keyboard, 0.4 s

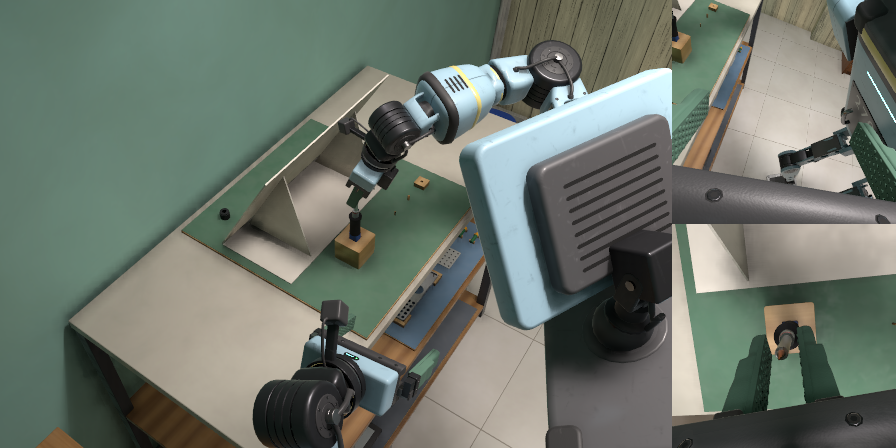R 36 920 927, -29 94 15, 46 1 89, 22. L 63 720 463, 50 48 72, 85 -10 -52, 110. Base. Camera 1103, 0 73 68, 100 0 0

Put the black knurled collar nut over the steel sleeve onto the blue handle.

R> d9 r26 s4 z10
